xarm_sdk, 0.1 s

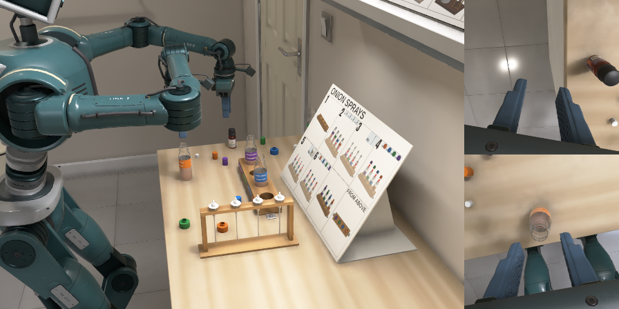R 372 34 1006, 0 0 -100, 0 -100 0, 42. L 539 296 944, 0 0 -100, -30 -95 0, 34. Base. Camera 301 -1313 1575, 14 89 -44, 98 -17 -4
right.set_servo_cartesian([371.7, 34.0, 1006.1, 179.9, -0.2, 0.0])
right.set_gripper_position(321)
left.set_servo_cartesian([539.1, 296.4, 944.4, -179.9, 0.0, -17.3])
left.set_gripper_position(262)
base.move(0.0, 0.0, 0.0)

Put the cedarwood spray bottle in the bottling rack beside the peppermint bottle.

right.set_servo_cartesian([370.6, 35.0, 1000.2, 180.0, 0.1, 0.0])
left.set_servo_cartesian([539.3, 296.3, 944.5, -179.9, 0.0, -17.3])
left.set_gripper_position(258)
base.move(0.0, 0.2, 0.0)
